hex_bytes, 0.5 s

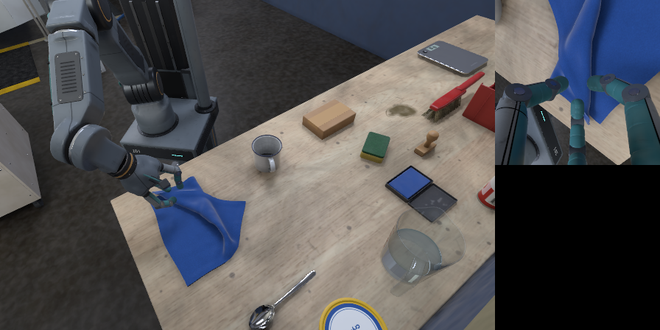R -227 569 406, 37 91 21, -79 42 -45, 27, tips 0 -21 147, 19 11 147, -19 11 147. Camera 662, -5 76 65, 100 6 0

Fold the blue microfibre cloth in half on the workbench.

A4A5999B54AC7D7776D05800800800800800800800800800
